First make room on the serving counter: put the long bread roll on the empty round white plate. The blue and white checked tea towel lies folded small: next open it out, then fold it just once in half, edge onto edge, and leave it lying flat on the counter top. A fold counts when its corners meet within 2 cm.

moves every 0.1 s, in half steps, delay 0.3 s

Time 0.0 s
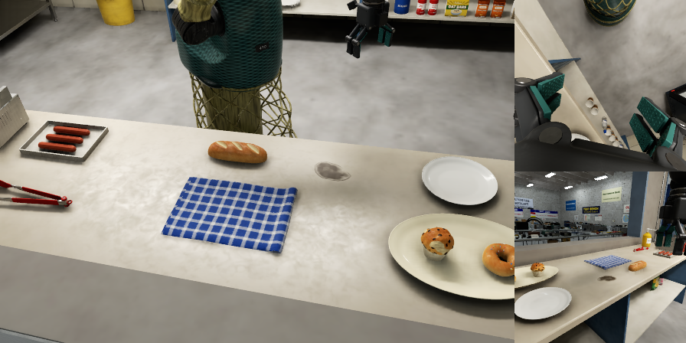C542 R576675584500600500586500551112e476571633

hold
R489504494499498498500
R470508485497494497500
R445512474495490493500
R426516464494486492500
R413520459493484490500
R409522454492482491500
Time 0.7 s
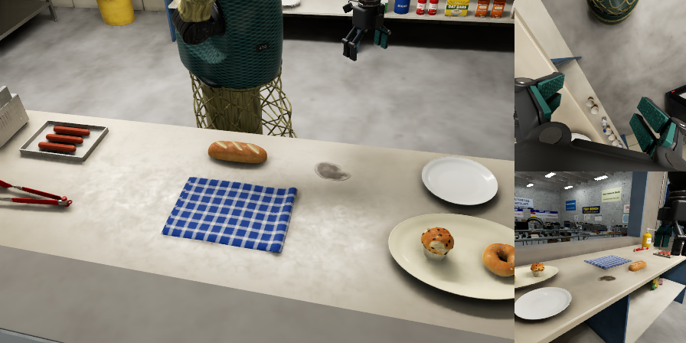C542 R567677580504600497583499556112e470570631

R407520455492482491500
R409522456492482491500e405494467
R409522454492482491500
R406522453492482491500
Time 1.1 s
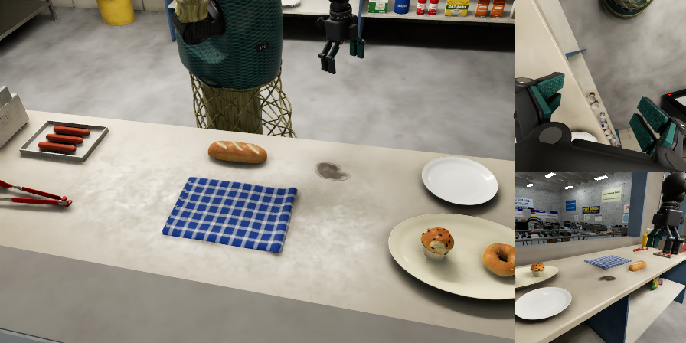C542 R547682570512599493574496567112e451566626

R407522455492482491500
R409522456492482491500
R409522456492482491500
R409522454492484491497
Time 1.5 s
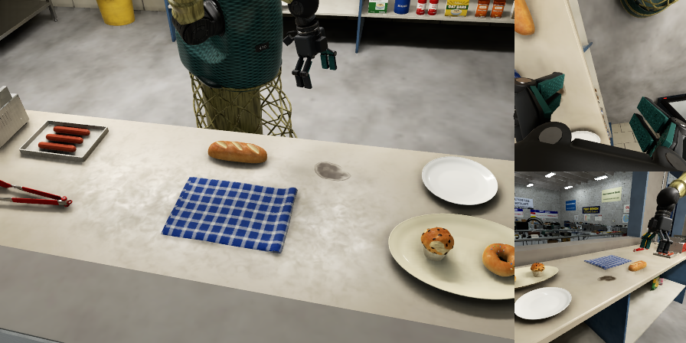C542 R529687561520597489565495576112e429567618

R407522455492484491500e392532472
R408522457492482492497e385540471
R408522457492482492500e385546475
R409522454492484491500e384552478
